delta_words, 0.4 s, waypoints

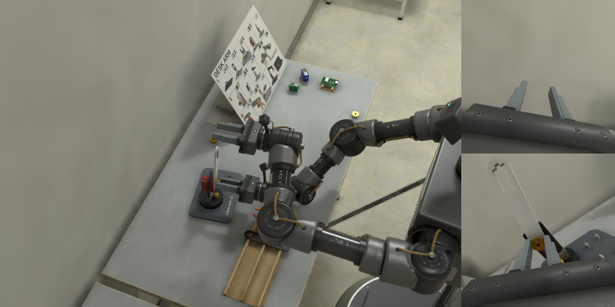R -87 1539 1098, -97 -3 25, 21 45 87, 24. L -79 1277 1100, -97 -4 24, 23 25 94, 44. Base. Camera 1657, -3 78 62, 100 3 0

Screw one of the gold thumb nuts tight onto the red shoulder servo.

R left 1 down 1 tipnear 48 ccw 2 tipleft 12 close 24 L down 1 B500500500
